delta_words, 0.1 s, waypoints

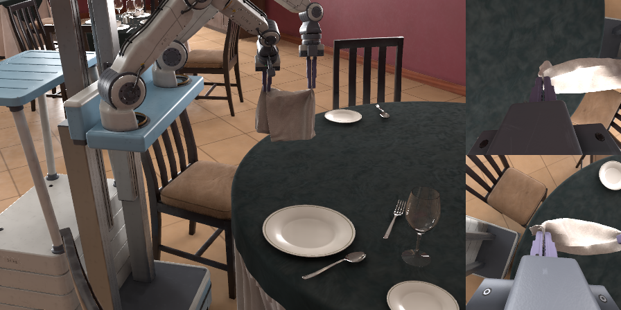R 97 573 1710, 0 88 47, 100 0 -1, 3. L 253 573 1721, -1 96 -29, -100 0 1, 3. Camera 839, -2 44 90, 100 4 0

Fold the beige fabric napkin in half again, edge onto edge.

R right 0 tipaway 0 close 3 L near 1 open 3
